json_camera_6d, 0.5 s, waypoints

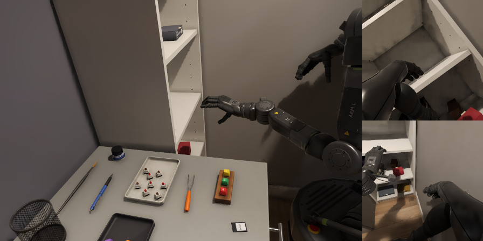R 513 -167 947, -24 96 14, -62 -26 74, 96, tips 15 -12 123, 21 106 124, 4 106 125, -13 107 122, -28 104 102. L 135 -33 1025, -58 43 69, 65 76 8, 85, tips 15 3 124, 21 -97 125, 4 -97 125, -12 -98 122, -28 -98 106. Camera 808, -10 -86 -51
{"right": {"position": [0.513, -0.167, 0.947], "rotation": [-0.750, -0.090, -0.655, -0.618, -0.257, 0.743], "gripper": 0.096, "thumb": [0.015, -0.012, 0.123], "index": [0.021, 0.106, 0.124], "middle": [0.004, 0.106, 0.125], "ring": [-0.013, 0.107, 0.122], "little": [-0.028, 0.104, 0.102]}, "left": {"position": [0.135, -0.033, 1.025], "rotation": [0.489, -0.493, 0.720, 0.648, 0.757, 0.078], "gripper": 0.085, "thumb": [0.015, 0.003, 0.124], "index": [0.021, -0.097, 0.125], "middle": [0.004, -0.097, 0.125], "ring": [-0.012, -0.098, 0.122], "little": [-0.028, -0.098, 0.106]}}

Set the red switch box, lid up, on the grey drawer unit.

{"right": {"position": [0.520, -0.105, 0.985], "rotation": [-0.769, -0.110, -0.630, -0.606, -0.189, 0.773], "gripper": 0.096, "thumb": [0.015, -0.012, 0.123], "index": [0.021, 0.106, 0.124], "middle": [0.004, 0.106, 0.125], "ring": [-0.013, 0.107, 0.122], "little": [-0.028, 0.104, 0.102]}, "left": {"position": [0.139, 0.007, 1.049], "rotation": [0.489, -0.493, 0.720, 0.647, 0.758, 0.079], "gripper": 0.085, "thumb": [0.015, 0.003, 0.125], "index": [0.021, -0.097, 0.125], "middle": [0.004, -0.096, 0.125], "ring": [-0.013, -0.097, 0.122], "little": [-0.028, -0.098, 0.106]}}
